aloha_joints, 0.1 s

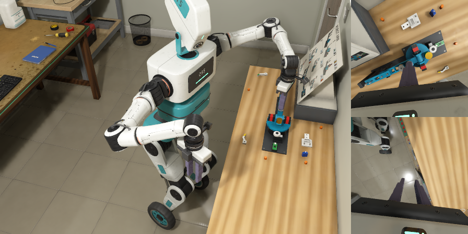R joints 109 75 -86 101 -80 110 -52, 399 -420 1064, 0 0 -100, 98 -17 0, 35. L joints 110 47 -106 101 -77 87 55, 465 233 981, 0 0 -100, 7 -100 0, 0. Torso joints 355. Base. Camera 882 -1102 2110, -47 58 -67, 79 61 -4
[1.921, 0.820, -1.847, 1.755, -1.337, 1.516, 0.963, 0.00, 1.907, 1.309, -1.508, 1.769, -1.402, 1.928, -0.902, 0.28, 0.355, 0.000, 0.000, 0.000]

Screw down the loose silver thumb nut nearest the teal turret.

[1.888, 0.825, -1.818, 1.759, -1.361, 1.523, 0.481, 0.00, 1.905, 1.307, -1.509, 1.766, -1.402, 1.927, -0.903, 0.28, 0.355, 0.000, 0.000, 0.000]
